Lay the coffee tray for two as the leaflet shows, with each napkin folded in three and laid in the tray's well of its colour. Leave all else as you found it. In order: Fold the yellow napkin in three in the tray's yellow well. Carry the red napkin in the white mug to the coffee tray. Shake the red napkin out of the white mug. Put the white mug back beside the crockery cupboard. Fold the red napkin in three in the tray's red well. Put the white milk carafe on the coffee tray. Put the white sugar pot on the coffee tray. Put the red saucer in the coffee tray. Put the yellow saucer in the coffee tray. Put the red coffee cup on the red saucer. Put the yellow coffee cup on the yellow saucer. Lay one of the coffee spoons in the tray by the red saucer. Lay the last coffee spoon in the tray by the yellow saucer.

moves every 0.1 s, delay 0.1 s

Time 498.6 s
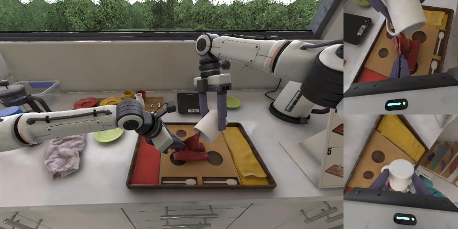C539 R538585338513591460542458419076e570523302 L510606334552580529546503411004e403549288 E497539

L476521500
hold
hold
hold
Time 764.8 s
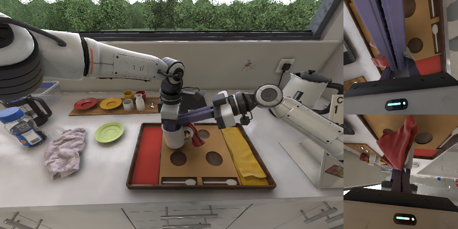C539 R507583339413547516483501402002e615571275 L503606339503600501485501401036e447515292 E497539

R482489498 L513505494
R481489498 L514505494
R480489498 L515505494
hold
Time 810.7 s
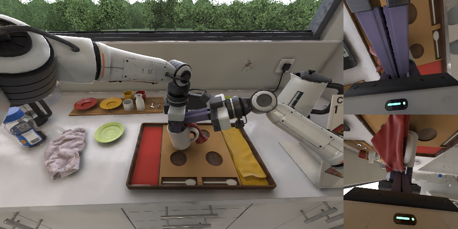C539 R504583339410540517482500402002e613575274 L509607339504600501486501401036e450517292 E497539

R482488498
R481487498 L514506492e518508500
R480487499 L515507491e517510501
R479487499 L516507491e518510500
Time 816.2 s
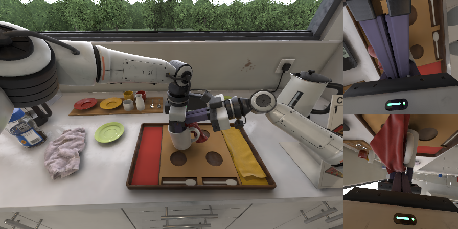C539 R504584339410540517482500402002e614574274 L510607339505600500486501401037e450519293 E497539

R493494498 L507503494
R495495498 L505502494
R497496499 L504502495
R498497499 L502501496
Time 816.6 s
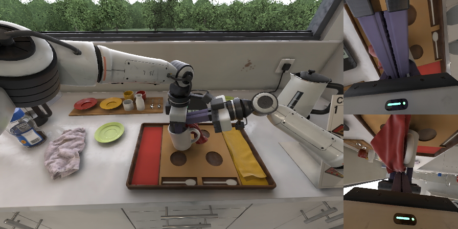C539 R505584339409538516483500401002e614575273 L510607338503600500485501401037e450519293 E497539

R500498499 L501501497
R502498500 L500500498
R504499500 L499500499
R505501500 L498499499
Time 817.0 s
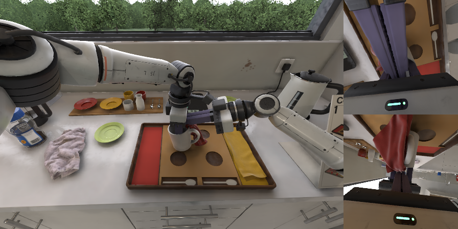C539 R506583338408536516483500401002e615576272 L509607337502600500485500401037e451518293 E497539

R506501500 L498499500
R506502500 L497498500
R506502499 L496498500
R506502499
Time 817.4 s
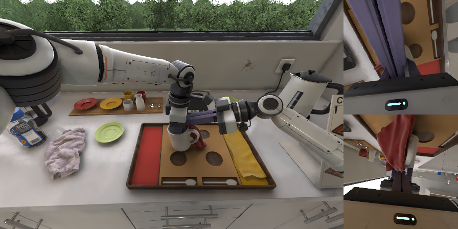C539 R509584338408535516483500401002e616576270 L508607337501600500485500401036e450518293 E497539

R504501500 L498499500
hold
hold
hold
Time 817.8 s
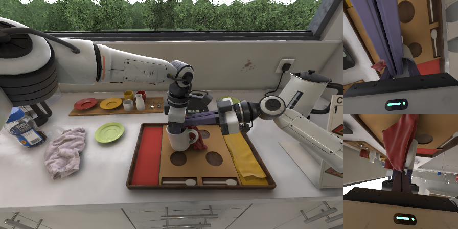C539 R510584338408535516483500401002e616576270 L507607337501600500485500401036e450518293 E497539

hold
R503498500 L499497500
R505497501 L498495500
R506496502 L497494500
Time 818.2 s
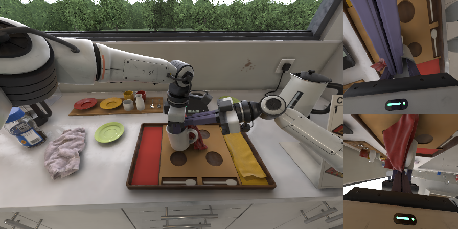C539 R511584338408535516483500401002e617576269 L507606337501600500485500401036e450517292 E497539

R507497503 L496495500
R508497504 L495495501
R507496502 L496494501
R507496502 L496494500
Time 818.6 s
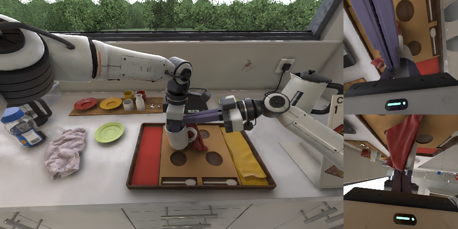C539 R513582339408535516483500401002e617575269 L506605338501600500485500401036e449516292 E497539

R507497503 L496494500
R508497503 L496494501
R509497504 L495495500
R509495504 L495495500
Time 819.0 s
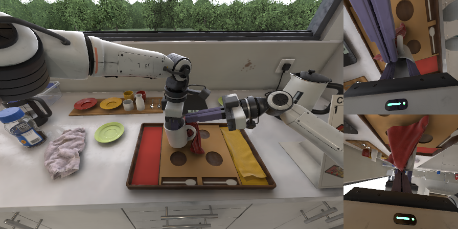C539 R515581340408535515484500401002e618574269 L505602338501600500485500401036e448515292 E497539

R510495504 L493496500
R512495504 L491497501
R513495505 L490497501
R514495506 L489496501
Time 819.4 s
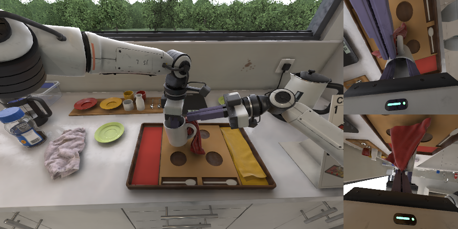C539 R516579340407534514484499401002e618574269 L505600338501600500485500401036e448514291 E497539

R516495506 L488497501
R515497506 L488499501
hold
hold
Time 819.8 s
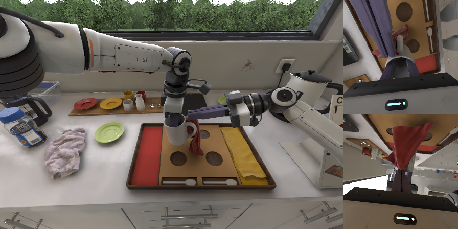C539 R516579340407534514485499401002e618574269 L505599338500600500484500401036e448513291 E497539

hold
R514498506 L489503501
R514497507 L489503500
R514496508 L489504500
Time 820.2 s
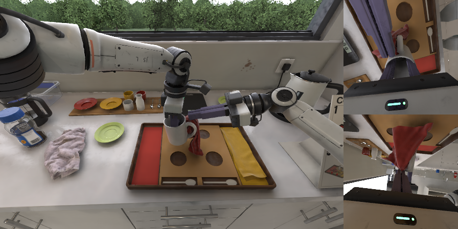C539 R517578340407534514485499401002e618574270 L505599338500600500485500401036e448514291 E497539

R514495508 L488505499
hold
R514494508 L488506499
R514493509 L488507498
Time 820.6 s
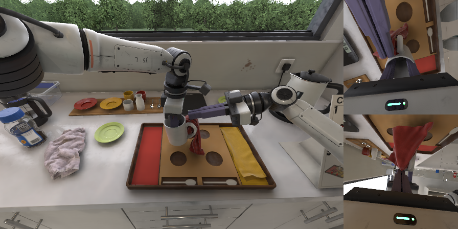C539 R517578340407534513485499401002e618574270 L505599337501600500485500401036e448513291 E497539

L488507498
hold
hold
R514493509 L488507498
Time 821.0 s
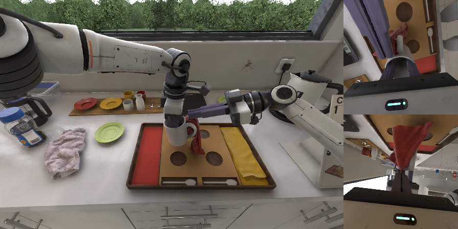C539 R517578341407534513486499401002e617573270 L505600337501600500485501401036e447514291 E497539

R514492510 L488508497
R514491510 L488508497
R513491509 L489508497
L491508496
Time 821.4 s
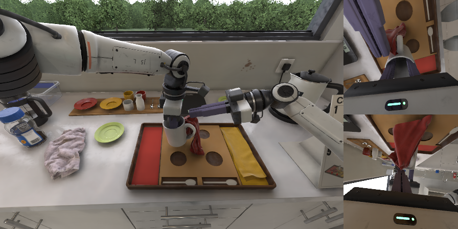C539 R517577341407535513486499401002e617573271 L504601337501600500485501401036e446514291 E497539

R511491509 L491509496
R511490510 L491509496
R511490510 L490509496
R512490509
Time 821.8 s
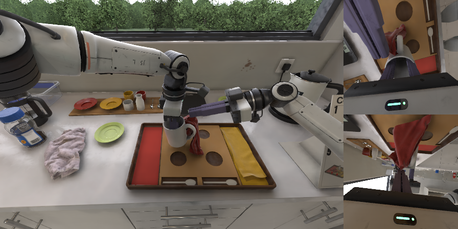C539 R517577341407536513486498401002e617573271 L505601337502600501486501401036e446514291 E497539

R512490509
hold
L490509496
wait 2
R513489510 L489510495
hold
R509492507 L493507496
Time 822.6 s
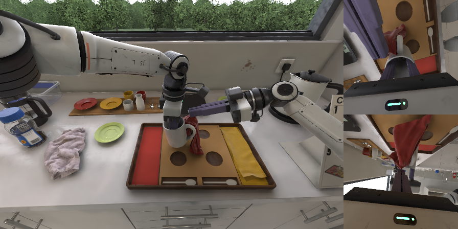C539 R518576342408536513485499401001e617572272 L504602337501600500486501401036e445514292 E497539

R509490508 L492508495
R510490509
L491508495
hold
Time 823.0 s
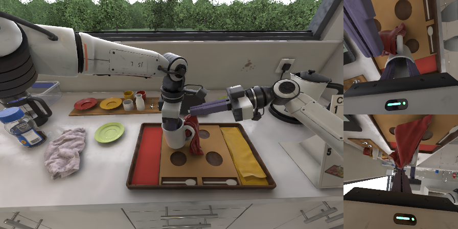C539 R518576342408536512486498401001e617572272 L504602336502600500486501401036e445514291 E497539

hold
hold
R512489510 L491509495
L490510495
R512488510
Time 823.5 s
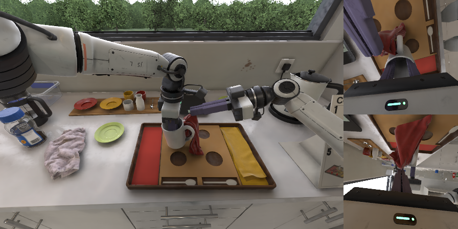C539 R518576342408536512486498401001e617572272 L503602336502600501486501401036e445514291 E497539

R513487511 L489511495
R514486511 L489512494
R514486511 L488512494
L488511495
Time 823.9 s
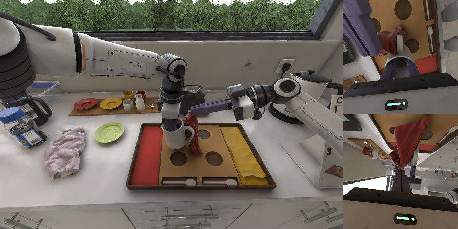C539 R519575342408536512486498401001e617572272 L503603336502600501486501401036e444514291 E497539

hold
hold
R514487511 L488512494
R515486512 L488513494
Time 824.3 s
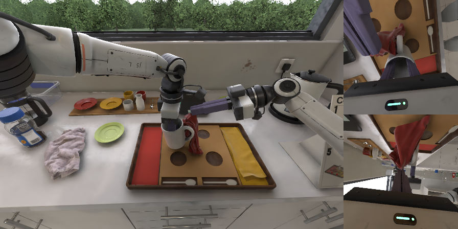C539 R519575342408536512487498401001e617572272 L503603336502600501486501401036e444514291 E497539

R515485512 L487513494
R515485512
R515485512
hold
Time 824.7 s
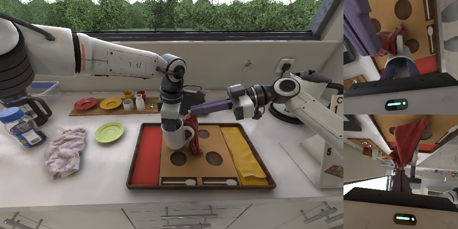C539 R519575342408536511487497401001e617571272 L503603336503600501486501401036e444514291 E497539

hold
hold
hold
hold
hold
L487514493
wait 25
R513486512 L488512495
R511488511 L489511495
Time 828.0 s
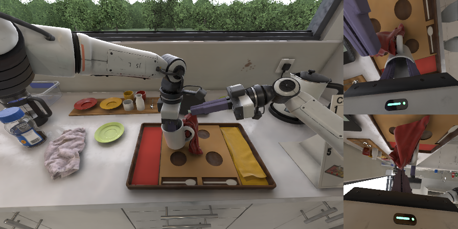C539 R519575342408536511487497401001e617572273 L503603336503600501486501401036e444514292 E497539

R510489509 L490511495
R509491508 L492510496
R507492508 L493508496
R506493507 L494507497
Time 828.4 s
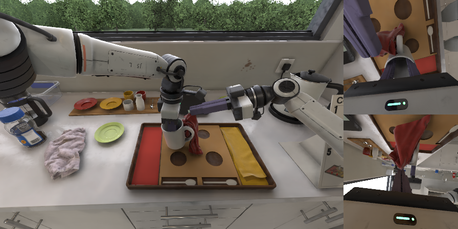C539 R518575342408536513486498401001e617572272 L503603336502600500486501401036e445514292 E497539

R504494505 L495506497
R503495504 L496505497
R502497504 L497504498
R501498503 L499503499
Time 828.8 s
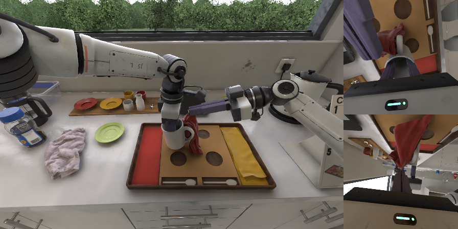C539 R517576342408536514485499401001e617572272 L503603336501600500485500401036e445514292 E497539

R500499502 L500502499
R499500501 L500501499
hold
hold
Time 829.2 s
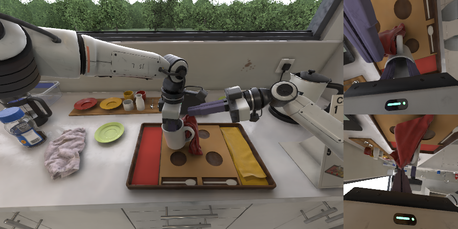C539 R516576342408536515484500401001e617573271 L503603336501600500485500401036e445514292 E497539

hold
hold
R500498500
R499499499501501502500
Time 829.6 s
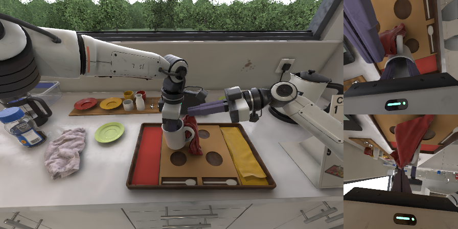C539 R516576342408536515484500401001e617573271 L503603336501600500485500401036e445514292 E497539

R497500497501501504500
R495500495501500505500
R494501494501500505500 L500500500
R493502492501500505500
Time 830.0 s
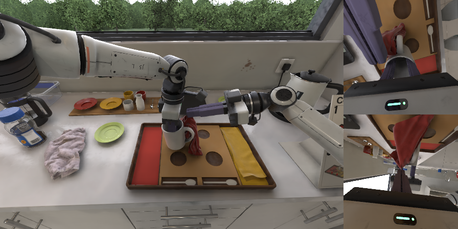C539 R514576341406530516483500401001e617575269 L503604336501600500485500401036e445514292 E497539

R493502493502500505500
R493502494501500505500
R491502495
R490503496500500501500
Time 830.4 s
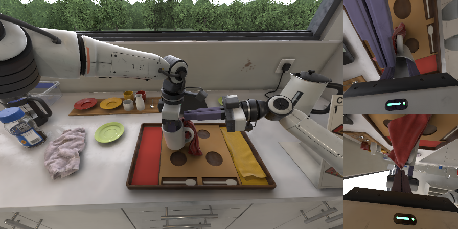C539 R511577338404523517483500401001e617579267 L503604336501600500485500401036e445515292 E497539

R490503497
R491502498
R494501499
R496501499
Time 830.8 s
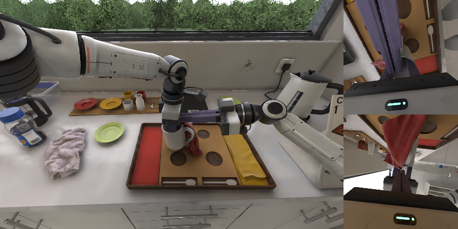C539 R507579337404523517483500401001e616580267 L503604336501600500485500401036e445515292 E497539

hold
hold
hold
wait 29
R498501500
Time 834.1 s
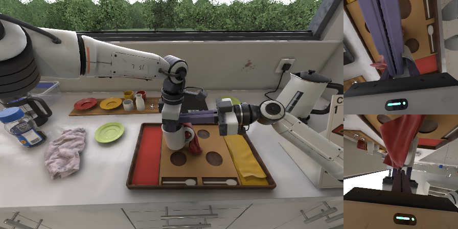C539 R507579337404523517483500401001e615580267 L503604336501600500485500401036e445515292 E497539

R497502499
R497502499
R497502498
R497503498
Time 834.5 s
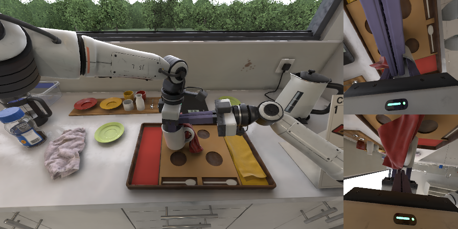C539 R505580336404523517483500401001e615581268 L503604336501600500485500401036e445515292 E497539

R497503499e501498501
hold
R499500500
hold
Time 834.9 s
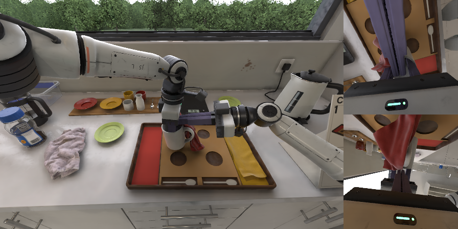C539 R505580336404523517483500402001e615580268 L503604336501600500485500401036e445514292 E497539

hold
hold
R498500500
R496500500
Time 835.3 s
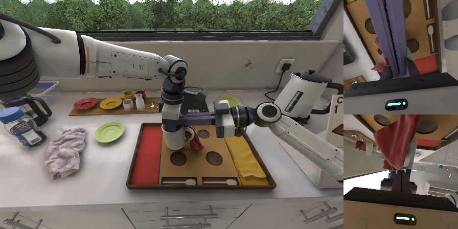C539 R504580336404523517483500401001e615580268 L503604336501600500485500401036e445514292 E497539

R495501500 L501499500
R495501500
R495500501
R495500501
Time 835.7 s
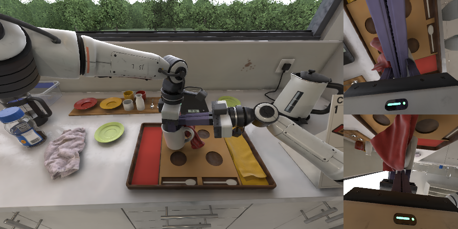C539 R503581336404523517483500402001e614580269 L503604336501600500485500401036e445515292 E497539

R496500500
hold
hold
R497499500 L503499499
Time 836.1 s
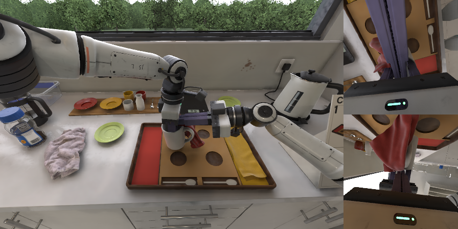C539 R502581336404523517483500402001e614580269 L503604336501600500485500401036e445515292 E497539

R496500500
R495500500 L504498499
R495500500 L504498499
R495500500
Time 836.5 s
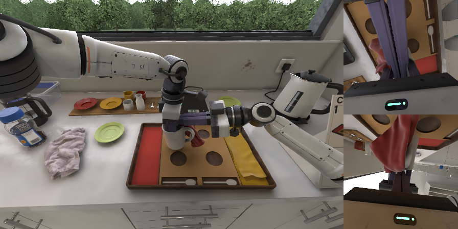C539 R501581336404524517483500402001e613580270 L504604336501600500485500401036e446515292 E497539

R495500500 L504499499
hold
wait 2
R495499500 L504499498
R494499500 L505499498
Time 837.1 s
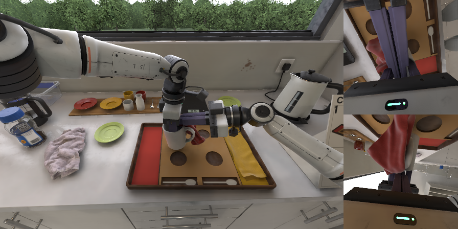C539 R501581337404524517482500402001e613580270 L504604336501600500485500401036e446515292 E497539

R494500500 L506499498
R493500499
R492499499 L507498497
R492499500 L508498496
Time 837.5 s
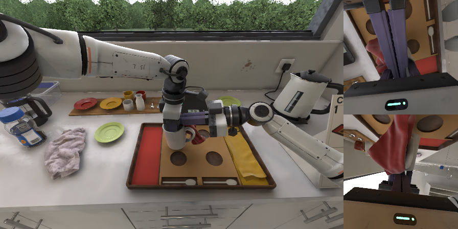C539 R500581337405524517482500402001e613580271 L504604336501600500485500401036e446515292 E497539

hold
hold
R491499500 L509498496
R490499500
R489500499 L510499496
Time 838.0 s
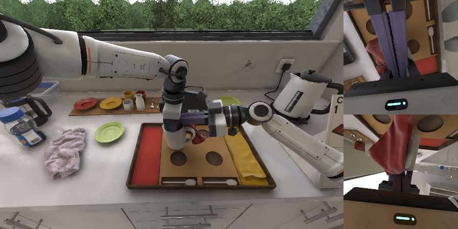C539 R500581337405525518482500402001e612580271 L504604336502600500486500401036e446515292 E497539

R489500499 L512499495
R488499499
R488499499 L511498495
hold
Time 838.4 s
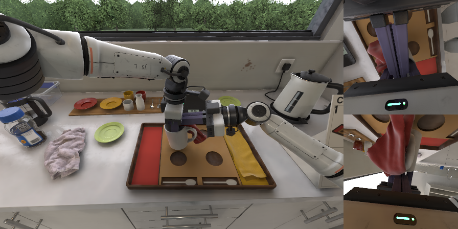C539 R498581337405524517482500402001e612580272 L505604336502600500486500401036e447515292 E497539

hold
hold
hold
hold
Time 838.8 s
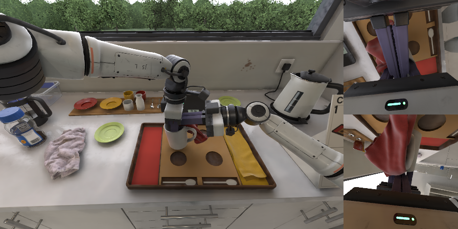C539 R498581338405525517482500402001e611580272 L505603336502600500486500401036e447515292 E497539

hold
hold
hold
hold
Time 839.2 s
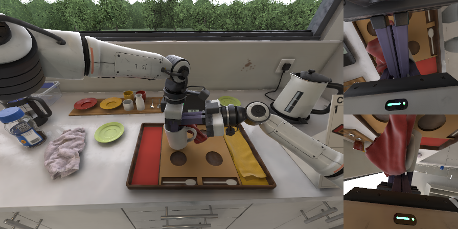C539 R498581337405525517482500402001e612580272 L506603336502600500486500401036e447515292 E497539

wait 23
R495498499 L507499496
R498498498
R500498498 L505499496
R502499499
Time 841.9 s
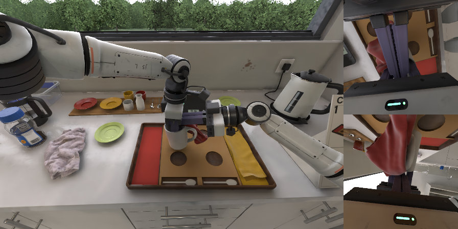C539 R499581337405524517482500402001e612580271 L506603336502600500485500401036e447515292 E497539

R503499499 L502499498
R505499499
R506499499 L500499499
R506499499 L499500499
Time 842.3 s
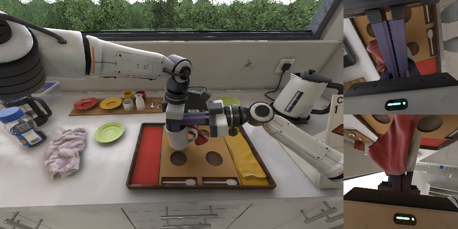C539 R501581337404523517483500402001e613581270 L507603335501600500485500401036e447515292 E497539

R506499499 L498500500
R507500499 L498499500
R508500499 L498499500
R508500499 L498499500
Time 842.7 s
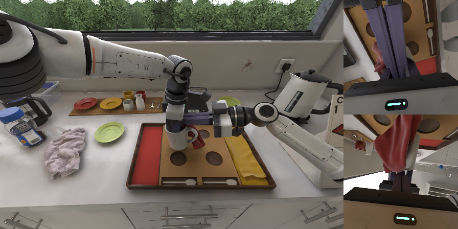C539 R504581336404523517483500402001e615580268 L506603335501600500485500401036e447515292 E497539

R507500499
R507500499 L499499500
R508499499 L498499500
R507499499
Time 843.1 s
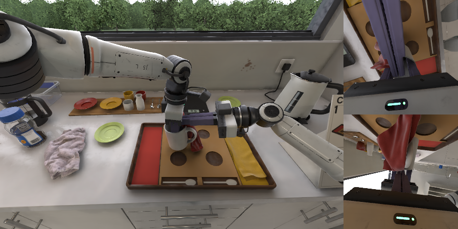C539 R507581336404523517483500401001e616580266 L505604335501600500485500401036e447515292 E497539

R504500499
L500499500
hold
hold
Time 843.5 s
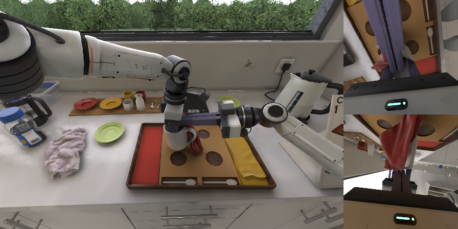C539 R509580336404523517483500401001e617580266 L505604336501600500485500401036e447515292 E497539

R504500501
R507500502
R509500502
R509499502
R509499502
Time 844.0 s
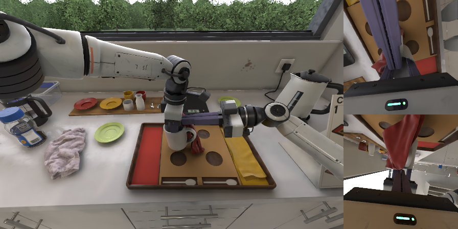C539 R512580336404523517483500401001e618579265 L505604336500600500485500401036e447515292 E497539

R508499502
R508499503
R508499503
R508499502
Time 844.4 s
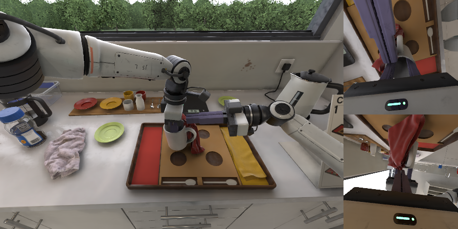C539 R515580338404523517483500401001e619579264 L505604336501600500485500401036e447515292 E497539

R509499502
R509499503
R509499503
R509499503
